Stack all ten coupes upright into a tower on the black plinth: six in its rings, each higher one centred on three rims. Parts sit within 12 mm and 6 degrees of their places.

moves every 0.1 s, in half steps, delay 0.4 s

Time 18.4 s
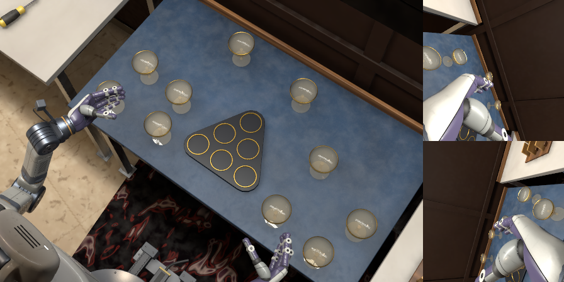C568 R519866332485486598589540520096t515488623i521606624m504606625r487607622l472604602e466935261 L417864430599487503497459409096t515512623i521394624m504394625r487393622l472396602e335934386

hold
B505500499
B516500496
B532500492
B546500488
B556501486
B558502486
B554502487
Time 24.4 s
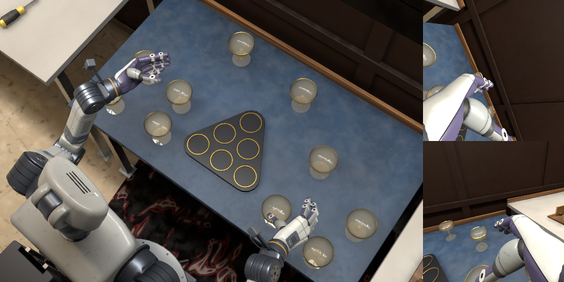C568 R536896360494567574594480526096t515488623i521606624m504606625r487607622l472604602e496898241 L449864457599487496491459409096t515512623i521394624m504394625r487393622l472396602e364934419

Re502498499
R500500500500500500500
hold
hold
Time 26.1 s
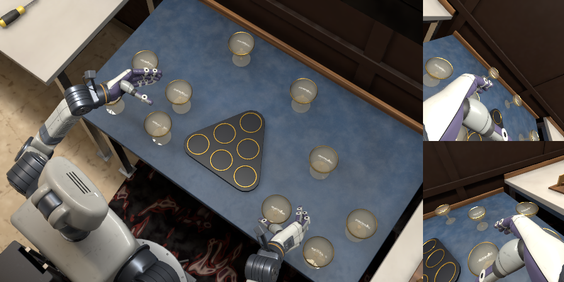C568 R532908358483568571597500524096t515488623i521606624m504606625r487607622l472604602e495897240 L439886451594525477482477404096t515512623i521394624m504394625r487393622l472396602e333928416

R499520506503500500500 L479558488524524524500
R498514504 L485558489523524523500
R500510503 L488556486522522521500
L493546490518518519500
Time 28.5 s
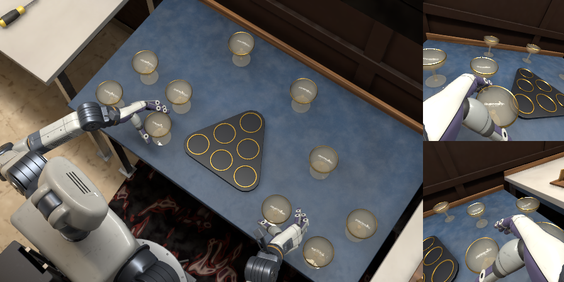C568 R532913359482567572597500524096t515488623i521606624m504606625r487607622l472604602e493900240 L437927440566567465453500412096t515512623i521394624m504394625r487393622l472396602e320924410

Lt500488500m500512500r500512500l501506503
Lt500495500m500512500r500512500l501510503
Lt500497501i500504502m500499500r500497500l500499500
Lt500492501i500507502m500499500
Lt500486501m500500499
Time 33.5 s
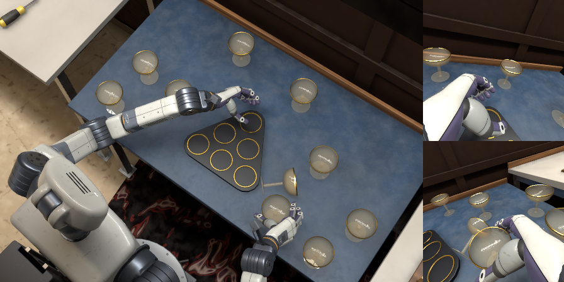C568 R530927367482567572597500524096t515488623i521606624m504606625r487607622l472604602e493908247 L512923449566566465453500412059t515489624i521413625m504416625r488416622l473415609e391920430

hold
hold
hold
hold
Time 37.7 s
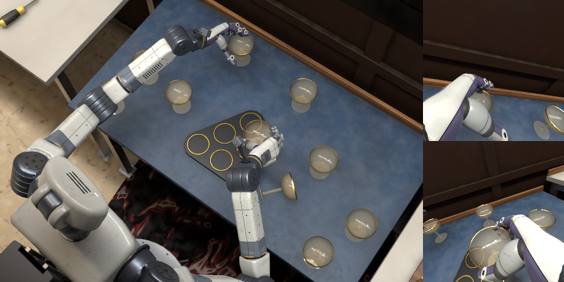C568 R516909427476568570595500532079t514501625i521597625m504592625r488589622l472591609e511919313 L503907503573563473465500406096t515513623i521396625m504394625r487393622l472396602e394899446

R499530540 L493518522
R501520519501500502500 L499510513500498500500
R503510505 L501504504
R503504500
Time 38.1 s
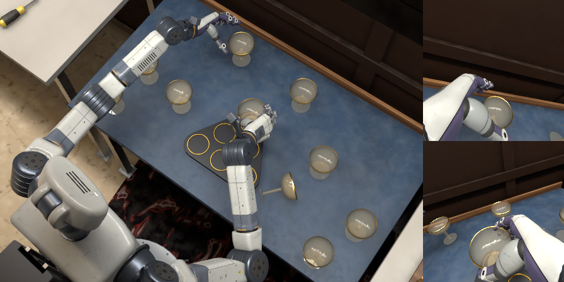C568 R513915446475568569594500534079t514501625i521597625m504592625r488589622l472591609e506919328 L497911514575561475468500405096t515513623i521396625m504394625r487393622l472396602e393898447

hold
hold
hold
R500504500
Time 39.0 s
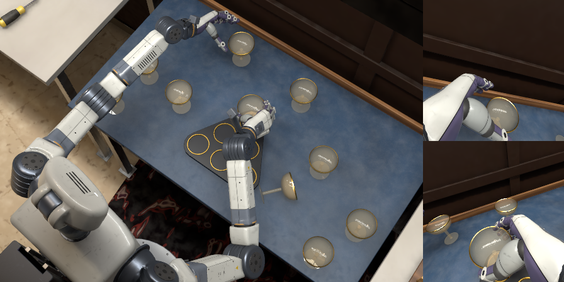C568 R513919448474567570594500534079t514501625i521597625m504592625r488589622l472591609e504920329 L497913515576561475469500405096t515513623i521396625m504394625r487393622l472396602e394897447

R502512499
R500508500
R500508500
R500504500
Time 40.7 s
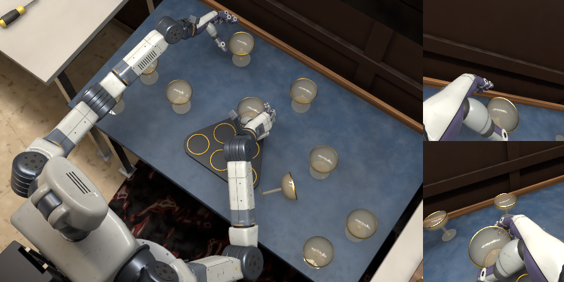C568 R513923448473568569594503534087t515496625i522601625m504596626r487592622l472595607e504921329 L497913515576561475469500405096t515513623i521396625m504394625r487393622l472396602e394897447

hold
hold
Ri499504498
R500498497
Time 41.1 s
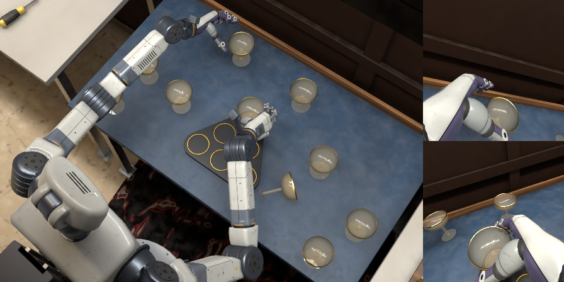C568 R513923448473568569594503534096t515488623i521606624m504606626r487606622l473601604e504921329 L497913515576561475469500405096t515513623i521396625m504394625r487393622l472396602e394897447

R503490493i500505498
R506476484
R511458473i501503499
R516444457498504501500i501501500e530480479
R525436438492510506500
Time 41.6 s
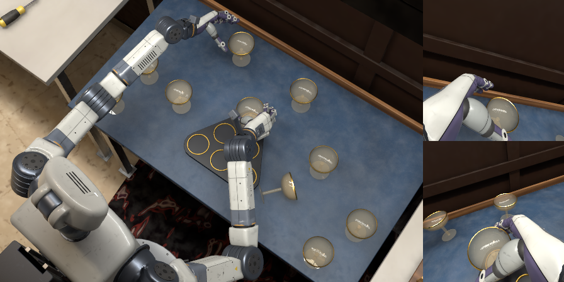C568 R513923448473568569594502534096t515487623i520604625m504606626r487607622l473602604e504921329 L497913515576561475469500405096t515513623i521396625m504394625r487393622l472396602e394897447

R532442419486516512500i500499500
R535456407481520515500
R537476399480522517500
R539490395480522517500
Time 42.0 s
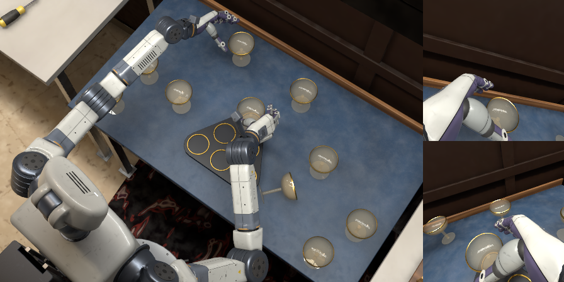C568 R516912440474568568595504531096t515487623i521607624m504606626r487607622l473602604e509918325 L497913515576560475469500405096t515513623i521396625m504394625r487393622l472396602e394897447

R540500394480522517500e525486441
R542506395481522515500
R539512399480520514500
R534514413482518513500
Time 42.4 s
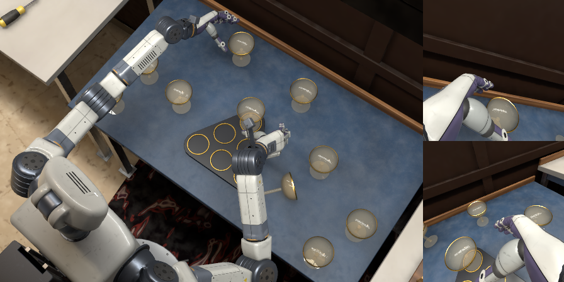C568 R524906420476574563597518516096t515487623i521605624m504606626r487607622l473602604e514915317 L497913515576560475469500405096t515513623i521396625m504394625r487393622l472396602e394897447

R528512432485514510500
R518510456491510509500
R511508473
R504504488497502502500
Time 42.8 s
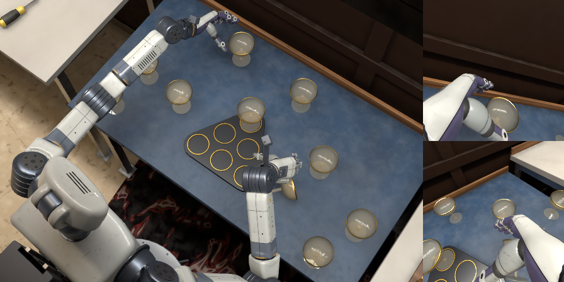C568 R531908400478579557596528499096t515487623i521605624m504606626r487607622l473602604e517913305 L497913515576560475469500405096t515513623i521396625m504394625r487393622l472396602e394897447

hold
hold
hold
Re509488491
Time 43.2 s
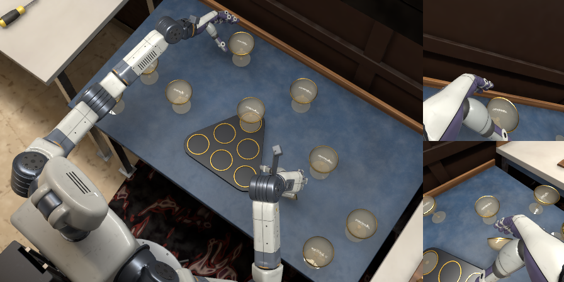C568 R534909393477580555595531493096t515487623i521605624m504606626r487607622l473602604e517912301 L497913515576560475469500405096t515513623i521396625m504394625r487393622l472396602e394897447

Re526464474
Re539440461
Re540430460
Re537426462
Re533426467
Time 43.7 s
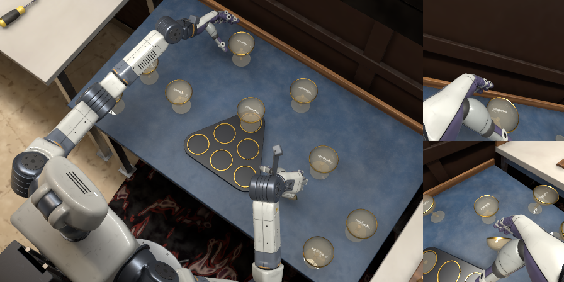C568 R534909393477581554595531493096t515487623i521605624m504606626r487607622l473602604e520909299 L497913515576561475469500405096t515513623i521396625m504394625r487393622l472396602e394897447

Re528428473
Re524428476
Re521432481
Re516438484
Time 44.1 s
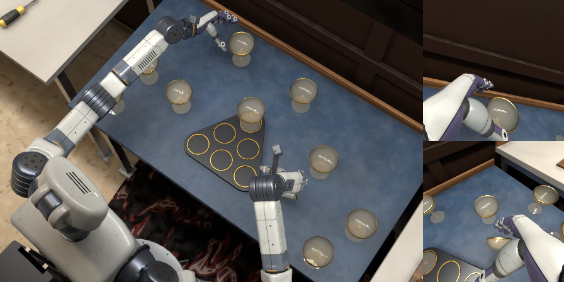C568 R534910393477581554595531493096t515487623i521605624m504606626r487607622l473602604e526899294 L497913515576561475469500405096t515513623i521396625m504394625r487393622l472396602e394897447

Re512444486
Re510444490
Re510442493
Re508442494
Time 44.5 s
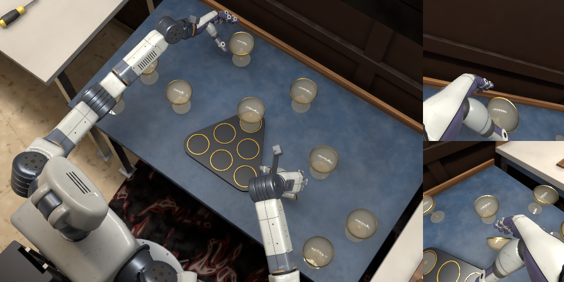C568 R534910393477581555595531493096t515487623i521605624m504606626r487607622l473602604e531882288 L497913515576561475469500405096t515513623i521396625m504394625r487393622l472396602e394898447

Re505446494
Re504446499
Re504448502
Re501450502 Le500504500
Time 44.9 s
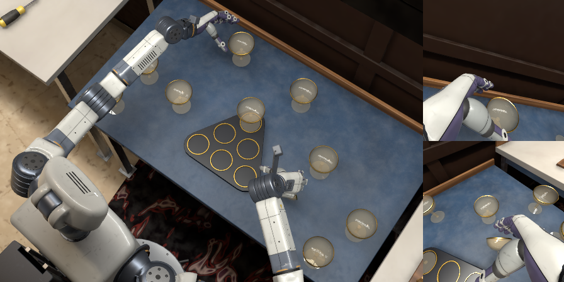C568 R534910393477581555595531493096t515487623i521605624m504606626r487607622l473602604e533870287 L497913515576561475469500405096t515513623i521396625m504394625r487393622l472396602e394898447

Re500450503
Re500460503
hold
hold
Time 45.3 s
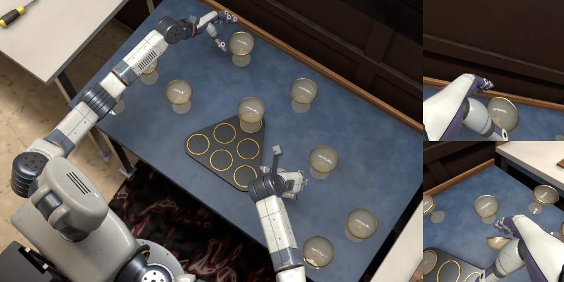C568 R534910393477581555595531493096t515487623i521605624m504606626r487607622l473602604e534863286 L497913515576561475469500405096t515513623i521396625m504394625r487393622l472396602e394898447

hold
R503502498497504502500
R508502494492510506500
R514504492486518512500
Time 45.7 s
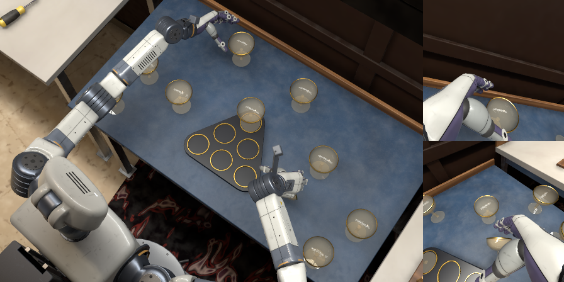C568 R534909393477581555595531493096t515487623i521605624m504606626r487607622l473602604e534855287 L497913515576561475469500405096t515513623i521396625m504394625r487393622l472396602e394897447

R518506490480524517500
R521508488477526519500
R520508486477526519500
R520510486478528518500
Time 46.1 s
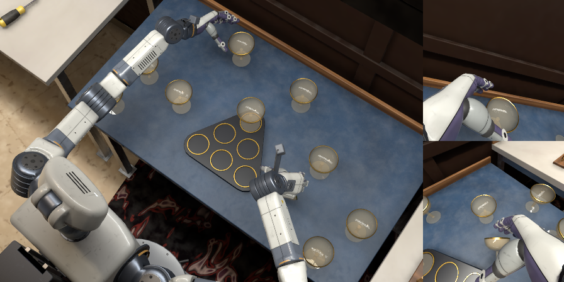C568 R535910392477582553593534488096t515487623i521605624m504606626r487607622l473602604e534855288 L497913515576561475469500405096t515513623i521396625m504394625r487393622l472396602e394897447

R518510487478528518500e502488538
R518512487477526519500
R519514489477526519500
R518518490477526519500
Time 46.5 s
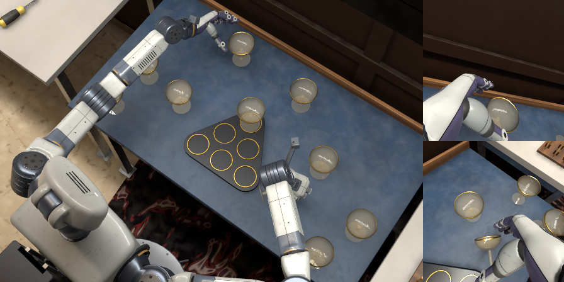C568 R539912389475586544584542466096t515487623i521605624m504606626r487607622l473602604e535853293 L497913515576561475469500405096t515513623i521396625m504394625r487393622l472396602e394897447

R517520493477526519500
R512522496478526518500
R507524500478528518500
R504526502478528518500
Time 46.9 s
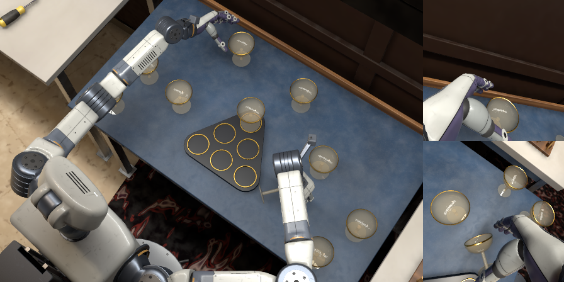C568 R542914387472589536570545444096t515487623i521605624m504606626r487607622l473602604e535852300 L497913515576561475469500405096t515513623i521396625m504394625r487393622l472396602e394897447

R503528505477526519500
R503528508477526519500
R501528509478526518500
R497530509479524515500
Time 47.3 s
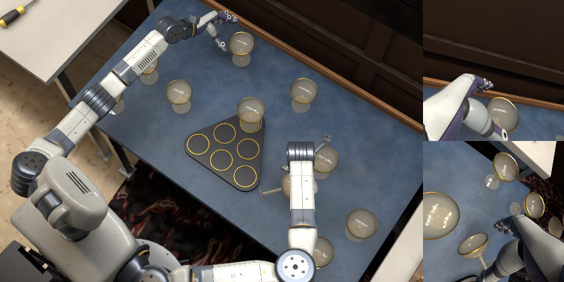C568 R544919386466590528552543426096t515487623i521605624m504606626r487607622l473602604e535853309 L497913515576561475469500405096t515513623i521396625m504394625r487393622l472396602e394897447

R495536511482520513500
R495544513489512508500e488522542
R494550516e489518530
R493546515e492520520
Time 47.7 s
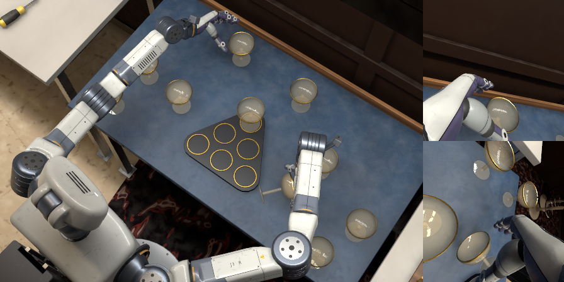C568 R544925387458589520530534411096t515487623i521605624m504606626r487607622l473602604e533858323 L497913515576561475469500405096t515513623i521396625m504394625r487393622l472396602e394897447

R495536511
R497524507
R499516506
R500508503
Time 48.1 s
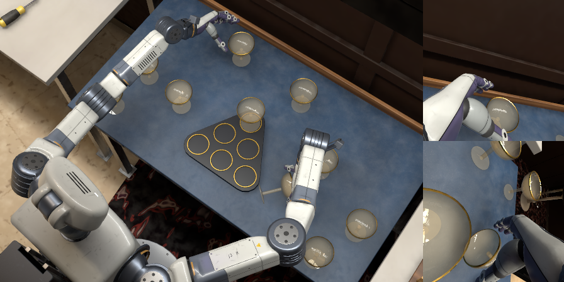C568 R543933389456588517523530408096t515487623i521605624m504606626r487607622l473602604e531862329 L497913515576561475469500405096t515513623i521396625m504394625r487393622l472396602e394898447

hold
hold
Rt500506502i500492502m500494500r500494500l500494503
Rt500512502i500483502m500488500r500488500l500489505
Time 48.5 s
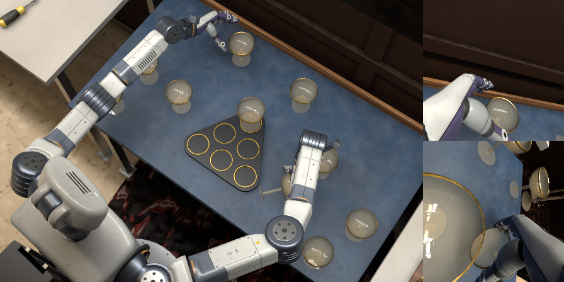C568 R543938391456588517524530408096t515487623i521605624m504606626r487607622l473602604e530865332 L497913515576561475469500405096t515513623i521396625m504394625r487393622l472396602e394897447

Rt500511501i500485501m500489500l500489505
Ri500497500m500489500r500490499
Rt500498500i500504500m500488500r500489500l500495500
Rt500504501i500497500m500501499r500495500l500502499
Rt500511502i500493501m500503500
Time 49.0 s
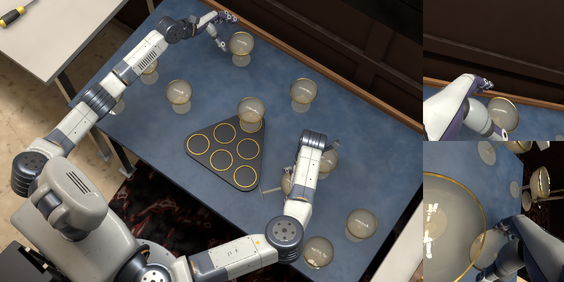C568 R543938391456588517524530408087t515494625i521595626m504597626r487598622l473592608e530865332 L497913515576561475469500405096t515513623i521396625m504394625r487393622l472396602e394897447

Rt500518502i500491501m500503500
R500498500t500515502m500499500
R500490500i499489501
R500478500502500499500t501512501i499488501
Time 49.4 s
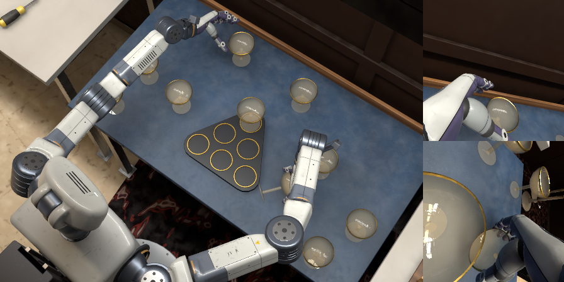C568 R543938391456588517524530408083t515495624i521595625m504592625r487588622l473590608e530865332 L497913515576561475469500405096t515513623i521396625m504394625r487393622l472396602e394897447

R498464501507496495500
R497456500511490492500 L500500500
R496454498518482487500
R496456501522478482500
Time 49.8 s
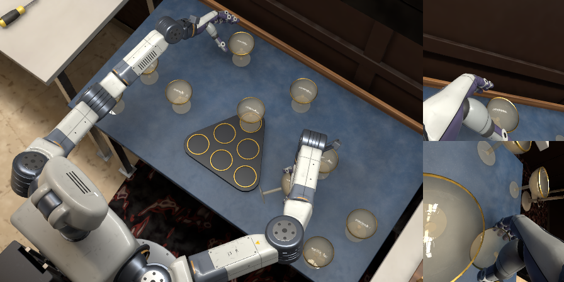C568 R543936391456588518524530408082t514498625i521596625m504592625r487589622l473591608e530864331 L497913515576561475469500405096t515513623i521396625m504394625r487393622l472396602e394897447

R494460502525476480500
R492462503525476480500e509472447
R491464504526476482500e507472451
R488464504525478483500
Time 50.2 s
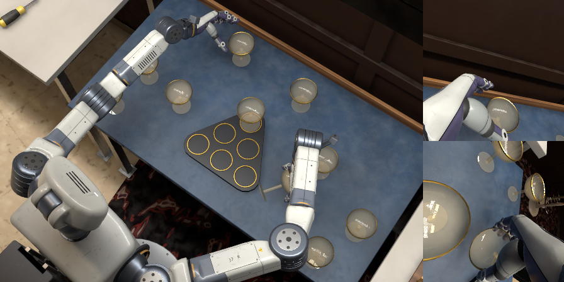C568 R542929391460589522534537413082t515497625i521596625m504592625r487589622l473591608e532860326 L497913515576560475469500405096t515513623i521396625m504394625r487393622l472396602e394897447

R485466506523478481500
R482468510525476480500
R480472514525476480500
R476476514525476480500
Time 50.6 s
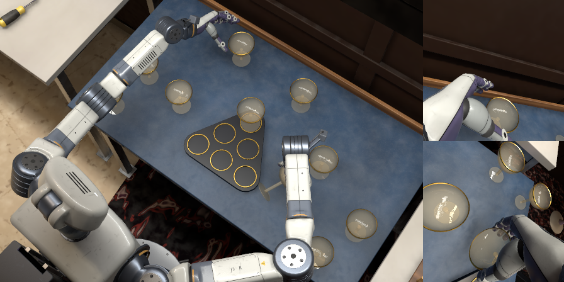C568 R541921392468589532553545428081t514497625i521596625m504592625r487589622l473591608e534854315 L497913515576560475469500405096t515513623i521396625m504394625r487393622l472396602e394898447

R473480517525476480500t502512502
R471484518526476482500
R472488519526478482500
R472492519525478480500
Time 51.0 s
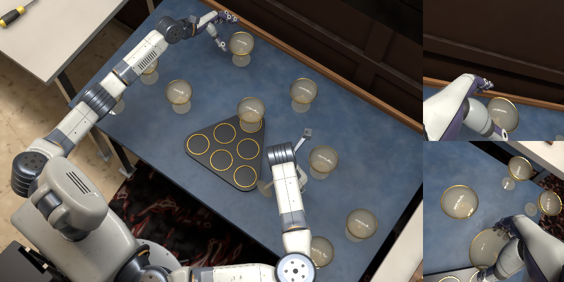C568 R537914395475586544571547448081t514497625i521596625m504592625r487589622l473591608e535852305 L497913515576560475469500405096t515513623i521396625m504394625r487393622l472396602e394897447

R470494521525476480500
R470496521523476481500e500506483
R472498522526476482500e500508483
R472498522526476482500
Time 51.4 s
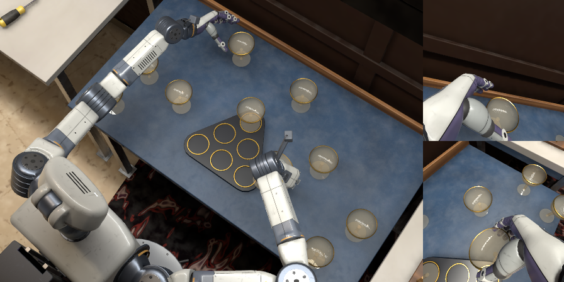C568 R531911399479581555585543469082t515497625i521596625m504592625r487589622l473591608e535853300 L497913515576560475469500405096t515513623i521396625m504394625r487393622l472396602e394897447

R470502523525476480500
R472502522525478480500
R473504524525478480500
R473504524526476482500
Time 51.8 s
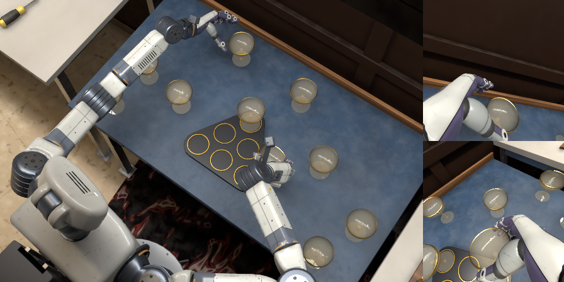C568 R525910404479573565593535492082t515497625i521596625m504592625r487589622l473591608e535855297 L497913515576561475469500405096t515513623i521396625m504394625r487393622l472396602e394897447

R473506524526476482500
R476508524525476480500e499530498
R477510526525476480500e498532501
R476512529523478481500e498542504
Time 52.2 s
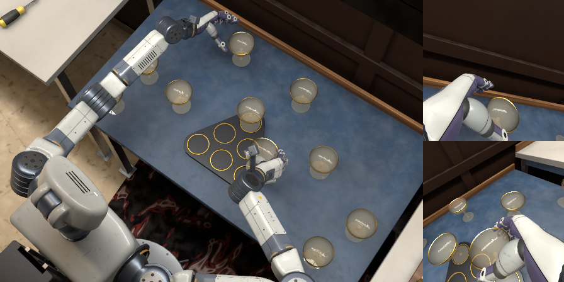C568 R520911409477564573597521512082t515497625i521596625m504592625r487589622l473591608e535860296 L497913515576561475469500405096t515513623i521396625m504394625r487393622l472396602e394897447

R472516537518484487500e495556521
R471522542510492493500e494562533
R479520539e494552533
R491518526502500499500e493538522
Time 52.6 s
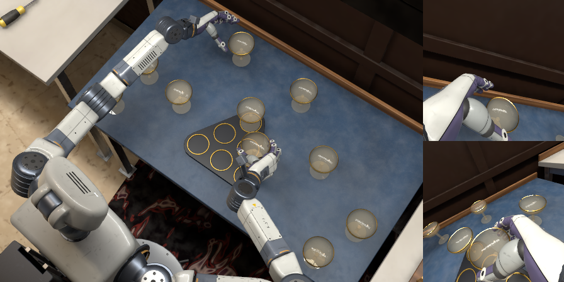C568 R514912415472554579595504530082t515497625i521596625m504592625r487589622l473591608e535867296 L497913515576561475469500405096t515513623i521396625m504394625r487393622l472396602e394897447

R499510513t500512501
hold
hold
hold
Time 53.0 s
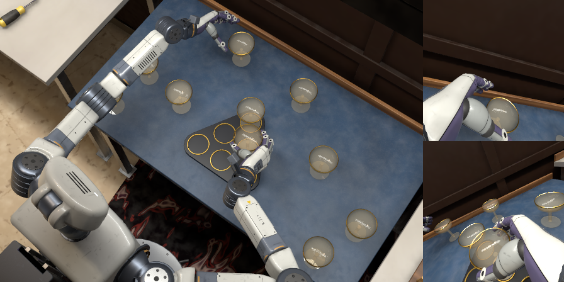C568 R510916422471552580594500534082t515497625i521596625m504592625r487589622l473591608e534876301 L497913516576561475469500405096t515513623i521396625m504394625r487393622l472396602e394898447

R502504503498500501500 L509512499
R503508508496500501500 L517524496
R504514509496500501500 L524538493499500498500
R503518508496500501500 L529548492
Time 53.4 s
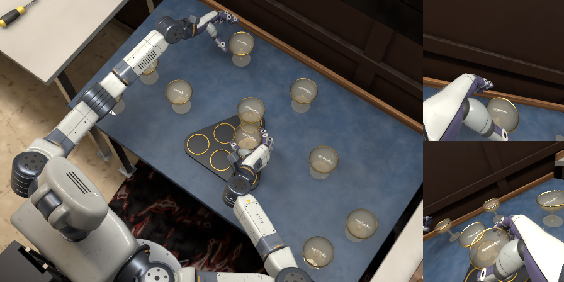C568 R510917423471552581594500534082t515497625i521596625m504592625r487589622l473591608e533878302 L497913515576561475469500405096t515513623i521396625m504394625r487393622l472396602e394897447

R502520503 L530550491
R501518502 L528542491
R500514500 L520530493
R500508500 L514520495
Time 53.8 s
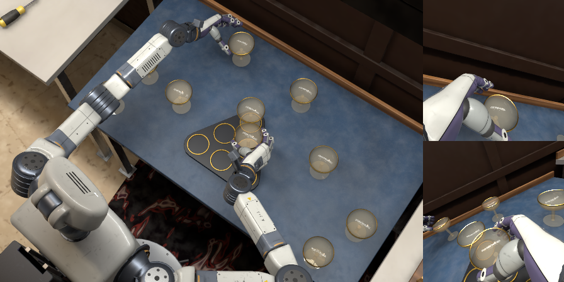C568 R511919424471553579594501534082t514497625i521596625m504592625r487589622l473591608e533878303 L501918514576560475469500405096t515513623i521396625m504394625r487393622l472396602e397898445

L504510499
R500502500
hold
Rt501509501i499492501 Lt500494502i500505501m500506500r500506500l500504502
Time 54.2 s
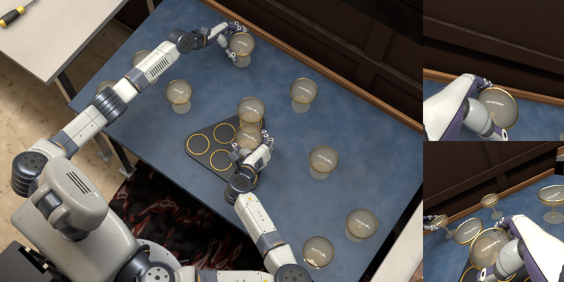C568 R511922425471554579594502534082t515497625i521596625m504592625r487589622l473591608e533880304 L505926513576560475469500405096t515513623i521396625m504394625r487393622l472396602e403897443

Rt500503500i500497500 Lt500488502i500512501m500512500r500512500l500509505
Rt500499500i500501500m500501500r500501500l500501500 Lt500499500i500501500m500512500r500512500l500507504
Rt500497500i500503500m500504500r500504500 Lt500504499i500495499m500512500r500512500l500506503
Rt500495500m500506500r500506500l500504498 Li500493499m500512500r500512500l501510503
Rt500493499i500509499m500513500r500513500l500512494 Lt500493502i500503501m500498500r500501500l500502501
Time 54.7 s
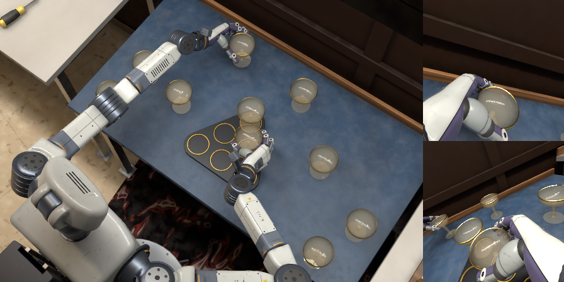C568 R511922425471554579594501534082t515497624i521596625m504592625r487589622l473591608e533880304 L506927513576560475469500405096t515510624i521400626m504397625r488397622l472399604e404897442

Ri500507499 Lt500485503i500508502m500496500r500496500
Rr500508500 Lt500482503i500509502m500498500
Rr500505500 Lm500501500
Li500506500
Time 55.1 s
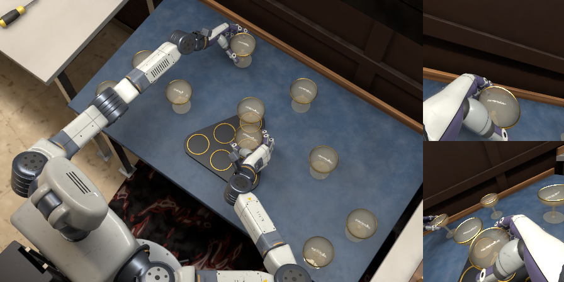C568 R511923425471554579594502534089t515493624i522599625m504596625r487593622l473593608e533880304 L506927513576560475469500405092t515512623i521397625m504412625r488412622l472408608e404897442

Rl499502499 Li500505500
Li500505500
hold
hold
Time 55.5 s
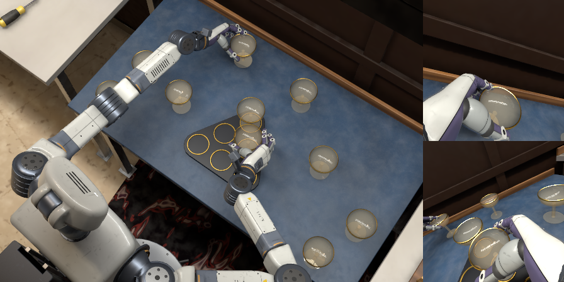C568 R511922425471554579594502534096t515488623i521603625m504606625r487606622l473602603e533880304 L506927513576560475469500405082t515503625i521403627m504409626r488408622l472407608e404897442

hold
hold
hold
R502494496 L500492497
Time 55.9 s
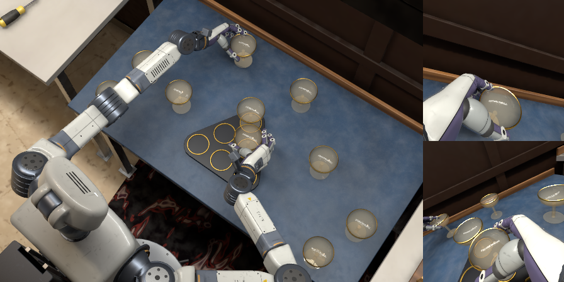C568 R511922425471554579594502534096t515488623i521603625m504606625r487607622l472604602e533880304 L506927513576560475469500405082t514503625i521403627m504409626r488408622l472407608e404897442

R504488492499502498500 L503484491
R509474484499506498500 L505472472502498499500
R513464476499510498500e506474484 L507466451500498497500t502489502i499505500e463536499
R529458468497512500500 L507466427498498497500
R545456464496514498500 L506466408498498497500
